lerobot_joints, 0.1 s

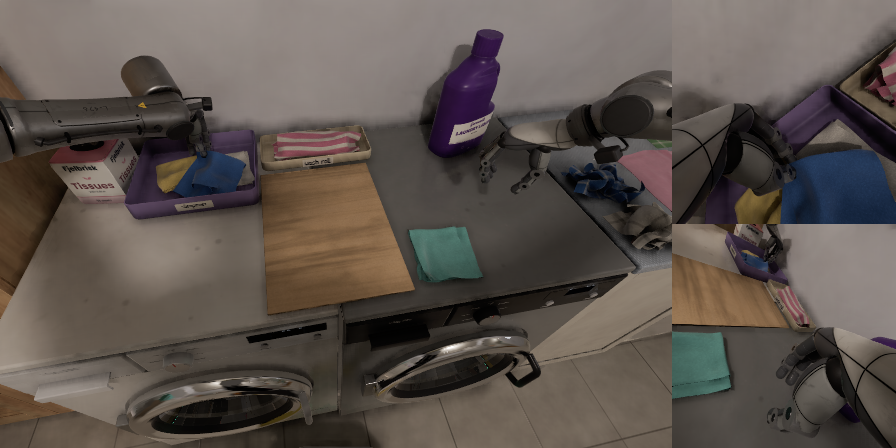R joints 73 85 -81 113 104 -36 -15, 620 -329 118, 3 4 -100, 62 78 5, 39, tips 14 23 134, 25 79 135, 7 79 135, -11 79 131. L joints 76 57 -88 82 63 -51 63, 800 330 58, -8 -1 -100, -99 -15 8, 0, tips 18 -45 133, 26 -59 136, 7 -59 136, -11 -53 131. Torso joints 702. Base. Head 0 49. Camera 134 -1 548, 66 0 -76, 0 -100 0
{"right_j1.pos": 73.4, "right_j2.pos": 85.2, "right_j3.pos": -80.8, "right_j4.pos": 113.1, "right_j5.pos": 104.0, "right_j6.pos": -35.6, "right_j7.pos": -14.6, "right_grip.pos": 38, "right_thumb_x.pos": 14.1, "right_thumb_y.pos": 23.1, "right_thumb_z.pos": 134.0, "right_index_x.pos": 24.8, "right_index_y.pos": 78.6, "right_index_z.pos": 135.4, "right_middle_x.pos": 6.6, "right_middle_y.pos": 78.7, "right_middle_z.pos": 135.3, "right_ring_x.pos": -11.1, "right_ring_y.pos": 78.8, "right_ring_z.pos": 131.5, "left_j1.pos": 76.1, "left_j2.pos": 57.2, "left_j3.pos": -88.1, "left_j4.pos": 82.0, "left_j5.pos": 62.7, "left_j6.pos": -51.2, "left_j7.pos": 63.5, "left_grip.pos": 0, "left_thumb_x.pos": 17.7, "left_thumb_y.pos": -45.2, "left_thumb_z.pos": 133.3, "left_index_x.pos": 25.6, "left_index_y.pos": -59.0, "left_index_z.pos": 135.7, "left_middle_x.pos": 7.0, "left_middle_y.pos": -59.3, "left_middle_z.pos": 135.6, "left_ring_x.pos": -11.1, "left_ring_y.pos": -52.5, "left_ring_z.pos": 131.4, "t1.pos": 702.3, "forward.pos": 0.0, "left.pos": 0.0, "turn_left.pos": 0.0, "pan.pos": 0.0, "tilt.pos": 48.8}

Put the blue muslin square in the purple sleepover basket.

{"right_j1.pos": 73.4, "right_j2.pos": 85.2, "right_j3.pos": -80.8, "right_j4.pos": 113.1, "right_j5.pos": 104.1, "right_j6.pos": -35.6, "right_j7.pos": -14.6, "right_grip.pos": 38, "right_thumb_x.pos": 13.8, "right_thumb_y.pos": 23.6, "right_thumb_z.pos": 134.0, "right_index_x.pos": 24.8, "right_index_y.pos": 78.4, "right_index_z.pos": 135.4, "right_middle_x.pos": 6.6, "right_middle_y.pos": 78.2, "right_middle_z.pos": 135.3, "right_ring_x.pos": -11.1, "right_ring_y.pos": 78.4, "right_ring_z.pos": 131.4, "left_j1.pos": 74.5, "left_j2.pos": 55.3, "left_j3.pos": -87.9, "left_j4.pos": 78.2, "left_j5.pos": 58.4, "left_j6.pos": -47.9, "left_j7.pos": 64.6, "left_grip.pos": 0, "left_thumb_x.pos": 19.7, "left_thumb_y.pos": -65.2, "left_thumb_z.pos": 125.3, "left_index_x.pos": 22.7, "left_index_y.pos": -45.8, "left_index_z.pos": 130.4, "left_middle_x.pos": 6.2, "left_middle_y.pos": -51.4, "left_middle_z.pos": 132.6, "left_ring_x.pos": -11.1, "left_ring_y.pos": -53.2, "left_ring_z.pos": 131.4, "t1.pos": 702.3, "forward.pos": 0.1, "left.pos": 0.1, "turn_left.pos": 0.0, "pan.pos": 0.0, "tilt.pos": 48.8}
